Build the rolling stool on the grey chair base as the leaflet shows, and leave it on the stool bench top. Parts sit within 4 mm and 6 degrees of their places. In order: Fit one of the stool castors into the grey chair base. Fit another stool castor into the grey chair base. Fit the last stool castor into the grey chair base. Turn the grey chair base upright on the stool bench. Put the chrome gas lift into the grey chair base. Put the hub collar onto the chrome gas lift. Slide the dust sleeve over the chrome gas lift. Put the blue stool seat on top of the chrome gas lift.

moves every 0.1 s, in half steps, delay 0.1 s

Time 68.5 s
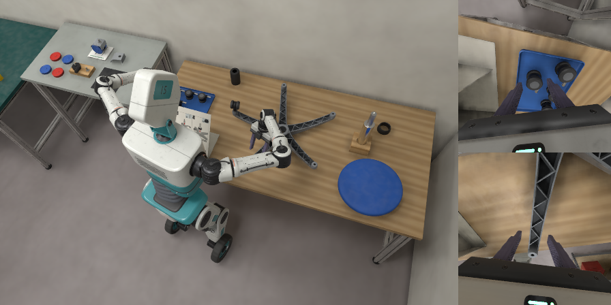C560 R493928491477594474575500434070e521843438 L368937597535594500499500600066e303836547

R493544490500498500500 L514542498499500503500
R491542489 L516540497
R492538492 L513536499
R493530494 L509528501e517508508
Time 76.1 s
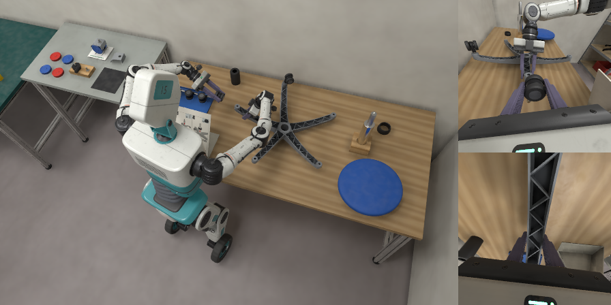C560 R478930558453586521460500409038e498855472 L449900568574551456465472410049e344832559

L528488490469484509500
L528490490469484509500
L529492487469484509500
L529490486469484509500
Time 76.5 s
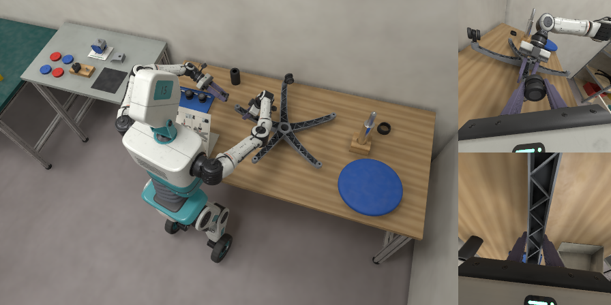C560 R478930558453586521460500409038e498854472 L456898565577544454481446418049e350833558

L527490486469484509500
L526492489469486509500
L527492491468486507500
L527492491468486507500
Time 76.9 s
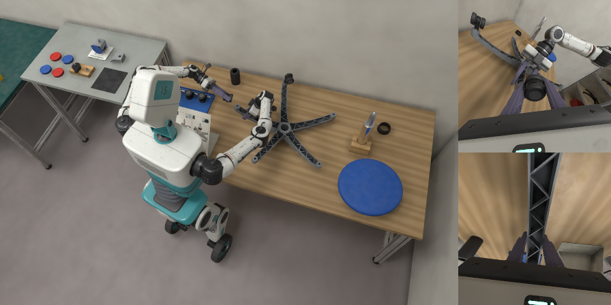C560 R478930558453586521460500409038e498854472 L462897562579539453493429430049e353834558

L523492492473488507500
L517494493483492505500
L509498496490496502500
hold
